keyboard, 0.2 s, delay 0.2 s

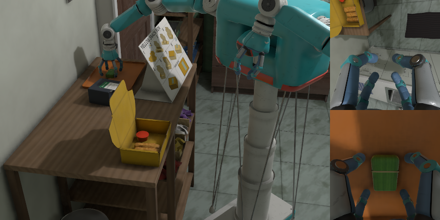R -295 925 1980, 0 100 0, 51 1 -86, 90, tips 0 -52 123, 51 0 123, 0 51 123, -51 0 123. L 234 561 1181, -33 94 -11, 81 34 48, 38, tips 0 26 123, 26 0 123, 0 -25 123, -26 0 123. Base. Camera 953, -1 51 86, 100 2 0

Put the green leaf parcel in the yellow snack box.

R> x2 thumb 0 3 0 index -2 0 0 middle 0 -2 0 ring 2 0 0
